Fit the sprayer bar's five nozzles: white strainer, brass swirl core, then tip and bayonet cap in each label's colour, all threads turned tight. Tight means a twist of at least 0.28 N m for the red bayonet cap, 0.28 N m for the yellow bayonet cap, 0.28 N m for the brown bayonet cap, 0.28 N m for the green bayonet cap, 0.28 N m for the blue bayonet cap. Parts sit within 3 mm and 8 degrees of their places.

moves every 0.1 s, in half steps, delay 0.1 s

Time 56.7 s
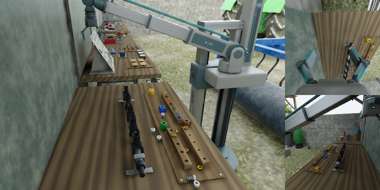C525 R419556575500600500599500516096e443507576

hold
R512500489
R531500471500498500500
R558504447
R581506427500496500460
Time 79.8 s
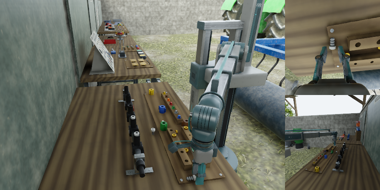C525 R543639381501600500497500600026e554581403

hold
hold
R500496500
R500476500500502500495
R498450501497504499500
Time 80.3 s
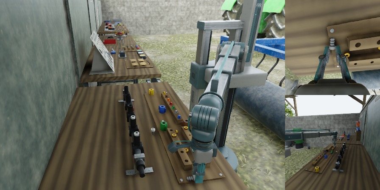C525 R543639381501600500497500600018e554581403

R490420514488514494500
R480400531479524488500
R463398555470536482500
R451406573465544478500
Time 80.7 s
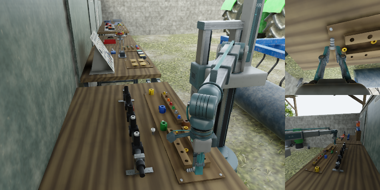C525 R541626383504600493506507600018e549568412

R441422587460550474500
R436434593456554472500
R434444597452558470500
R434452597451558471500
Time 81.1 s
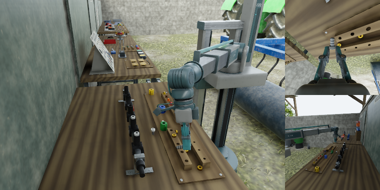C525 R532613397513594468536526590018e538561440

R434460594451560471500
R436466593451560471500
R435470592452560470500
R433474593451558471500
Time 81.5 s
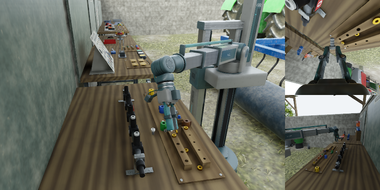C525 R521606413511578439568539562018e531564469

R433476593451558471500
R432480596451558471500
R432482598452560470500
R429482601452560470500
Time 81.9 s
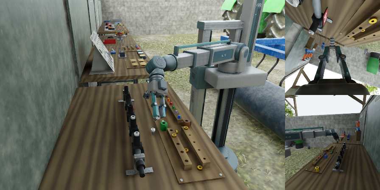C525 R510602429499556417590537524018e530572494

R425486606452560470500
R423488610452558470500
R420494613455556473500
R422496615458552475500
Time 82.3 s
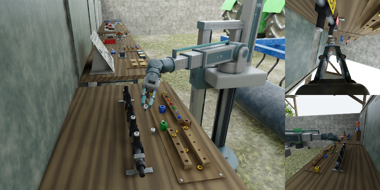C525 R497599446477534409596522484018e532580513

R426504607464544479500
R434510597470536482500
R450520571479526488500
R467526547487518492500
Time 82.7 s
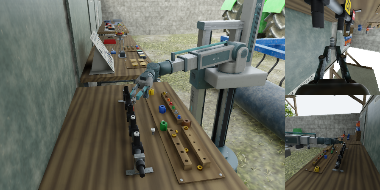C525 R485600464458520412590504458018e532587526

R484522523
hold
hold
hold
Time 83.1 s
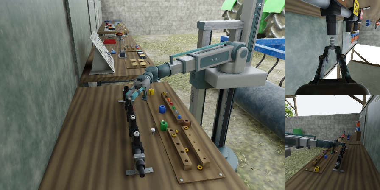C525 R482603468453517413588500452018e532590528

hold
R502502499502500499500
R501506497506500498500
R501510497508500497500
R499514498
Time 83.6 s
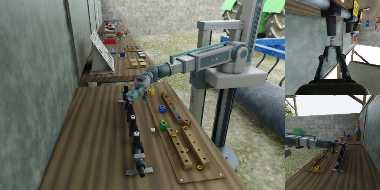C525 R483604468453520414588500452018e532590527

R500514500
R500516500
R500516500
R500516500
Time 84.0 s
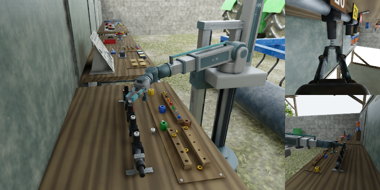C525 R482606468453521414588500452018e532592527

R500516500
R500514500
R500514500
R500514500
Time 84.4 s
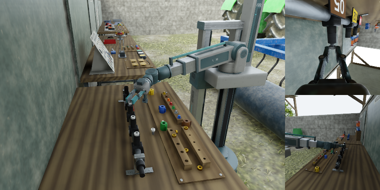C525 R482609468453521414588500452018e531594527

R500514500
hold
R500506500
hold
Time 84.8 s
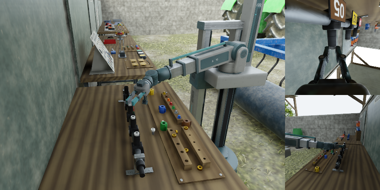C525 R482611468453521414588500452018e531595527

hold
R500502500500500500513
hold
hold
R500500500
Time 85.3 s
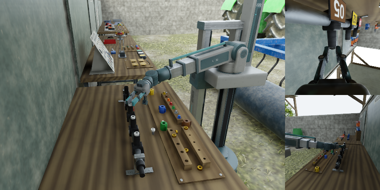C525 R482611468453521414588500452029e531595527

hold
hold
R500496500
R505482497506498498500
R513468491512496496500
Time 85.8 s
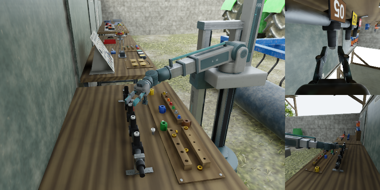C525 R482611468453521414588500452031e531594527

R533464474529490492500
R550474460545486488500
R562490450560480485500
R563506451569480484500
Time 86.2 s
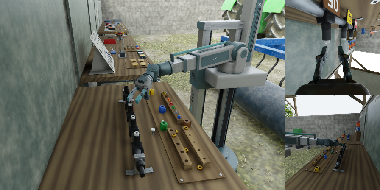C525 R488606463460538416591504458031e533581521

R561518455575478482500
R558528460577478481500
R551538465577478481500
R547546470575478482500
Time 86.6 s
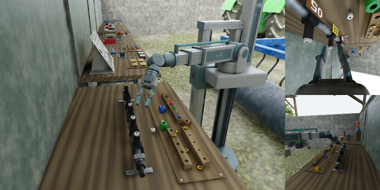C525 R499609456475572436596509473031e533568504

R542556473575478482500
R537564477574478480500
R531572481572480481500
R524578488565482482500
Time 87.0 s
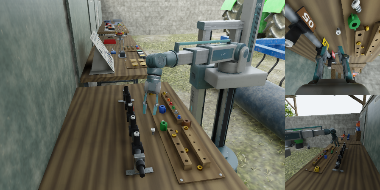C525 R505618451490595470599506489031e529566481

R515574494551484486500
R509564499536488489500
R503542501
hold
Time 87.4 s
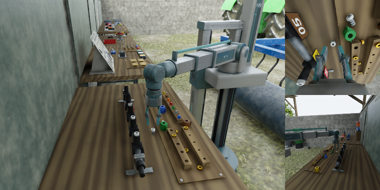C525 R508630450499600498600500498031e526574468

hold
hold
R500516500500500500500
R500530500
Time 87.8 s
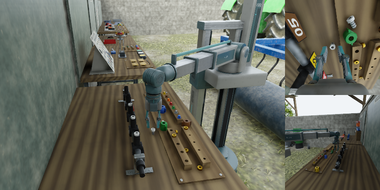C525 R508631450500600500600500499031e526575468

R500532500
hold
R500508500
hold
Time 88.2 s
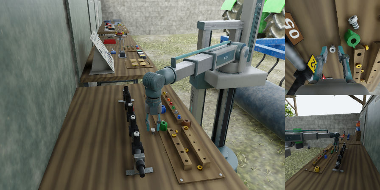C525 R508636450500600500600500499031e526579468

R500502500500500500483
R500500500
hold
hold
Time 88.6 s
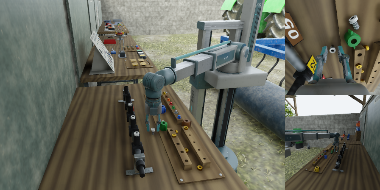C525 R508636450500600500600500499025e526579468

hold
hold
R500486500
R500462500500500500495
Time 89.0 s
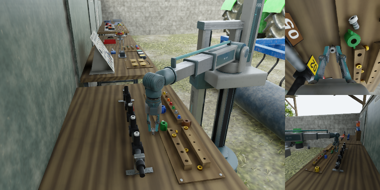C525 R508636450500600500600500499018e526578468

R496428505500502500500
R491400516500504500500
R478386532500508500500
R465386551500510500500
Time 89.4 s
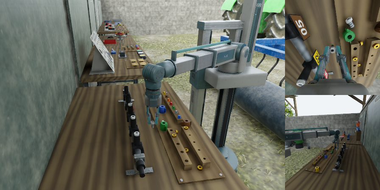C525 R507622452500600499600500497018e525566469

R451396570502512499500
R438410587502514499500
R432426598500514500500
R428440606501514502500
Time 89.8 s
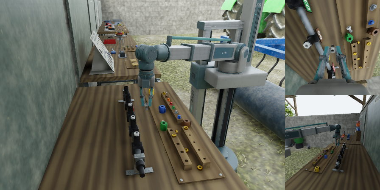C525 R498606465500600500599500490018e517552480

R424454611501514502500
R420468613501514502500
R421482611500512500500
R428494603500510500500
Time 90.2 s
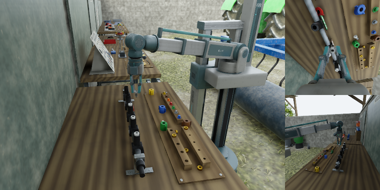C525 R485599484500600499598500482018e506547496

R442510584
R461524559503506501500
R477528533
hold
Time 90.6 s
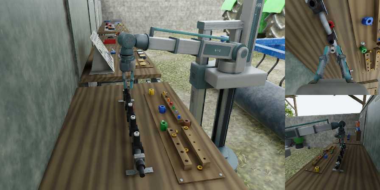C525 R477602495500600500598500478018e499549506

R498508504500500500500
hold
R500502500
hold
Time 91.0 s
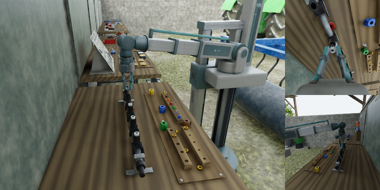C525 R477603496500600500598500478018e499550507

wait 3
R500504500
R500508500
R500510500
R500510500
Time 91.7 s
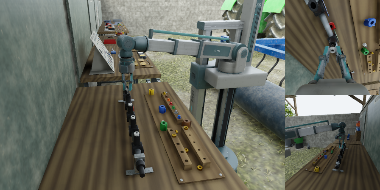C525 R477604496500600500598500478018e499551507

R500510500
R500512500
R500514500
R501514502
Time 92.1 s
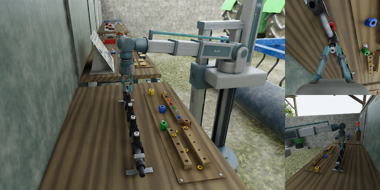C525 R477606496500600500598500478018e499553507

R501514502
R500514500
R500514500
R500514500
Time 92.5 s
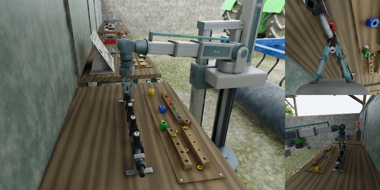C525 R477608496500600500598500478018e499555507

R500516500
R500514500
R500510500
R500506500
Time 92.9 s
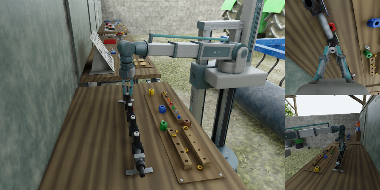C525 R477611496500600500598500478018e499557507

R500502500
hold
hold
R500500500500500500513
hold
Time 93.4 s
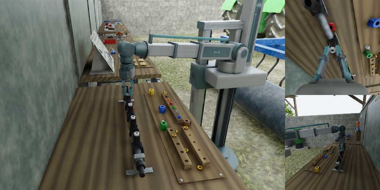C525 R477611496500600500598500478019e499557507

hold
hold
R502488499500498500500
R507468495500496500500
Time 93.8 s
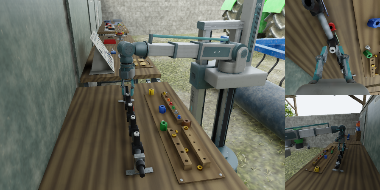C525 R477611496500600500598500479031e499557507

R523454487500488500500
R548452474500480500500
R570466461500470500503
R586484452500464500500
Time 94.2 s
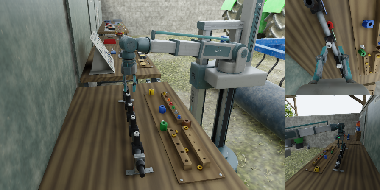C525 R483603492500600500599500488031e505550504

R591502449500458500500
R590514450500456500500
R583524452500454500500
R579532455500454500500
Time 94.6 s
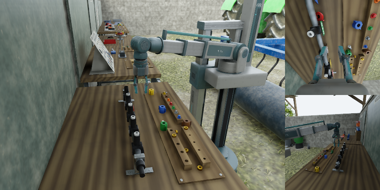C525 R498605484500600500599500513034e518552497

R575540458499454498500
R572546460499456498500
R570556461499456498500
R568566461500456500500
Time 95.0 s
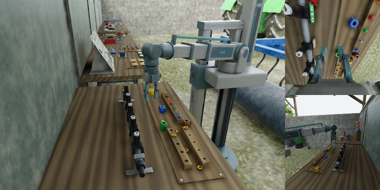C525 R510612477500600500593500538034e529558492

R559580466500458500500
R549588473500460500500
R534586482500468500500
R519574489500478500500
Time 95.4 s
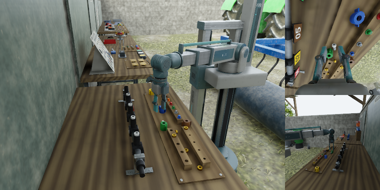C525 R519626472500600500581500558034e538570488

R509552496500488500500
hold
R500510500
hold
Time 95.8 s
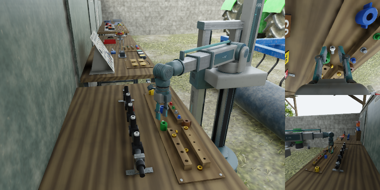C525 R520632471500600500578500562034e539575488

hold
hold
R500514500
R500528500501500502500
R500536500
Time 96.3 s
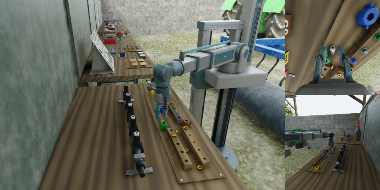C525 R520634471500600500578500562034e538577488

R500532500
R500520500
R500512500500500500480
hold
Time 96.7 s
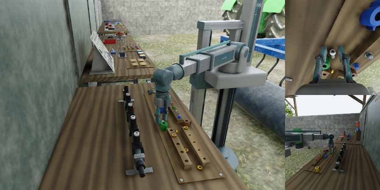C525 R520638471499600501578500562034e539581487

hold
hold
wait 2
R500496500500500500495
R500476500501500502500
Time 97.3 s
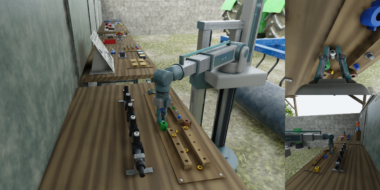C525 R520639471499600501578500562018e539581487

R498448501505500504500
R491416511514500513500
R480394524524500520500
R462388543538500530500
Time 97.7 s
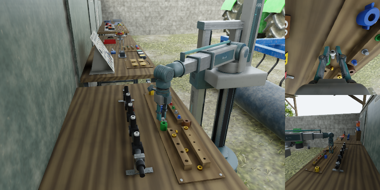C525 R519630472496600505578500562018e540571486

R446392562548500537500
R428404579555500544500
R419418590560500548500
R412432598564500550500
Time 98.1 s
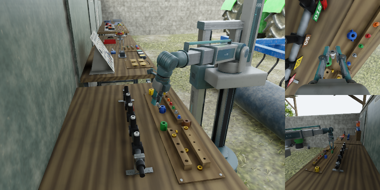C525 R510612482475592530578501563018e542562482

R410442601565500552500
R406452604566500554500
R406460607565500552500
R404470608563500549500
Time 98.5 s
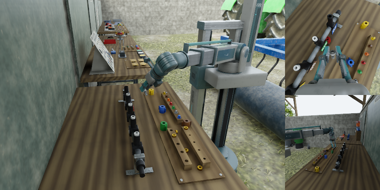C525 R495603499453565559578500562018e540569483

R405478605558500545500
R410492599549498539500
R421502586540498533500
R442518564528498522500
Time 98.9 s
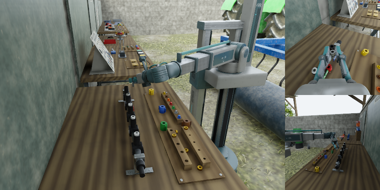C525 R480599516441530575578500562018e532583491

R462526543517500515500
R480524521509500506500
hold
hold
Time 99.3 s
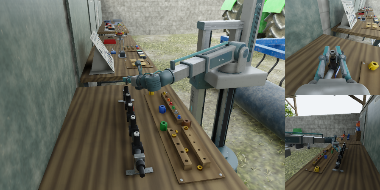C525 R474603523439518577578500562018e529590494

R500502500
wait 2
R500502500
R500506500
R500512500
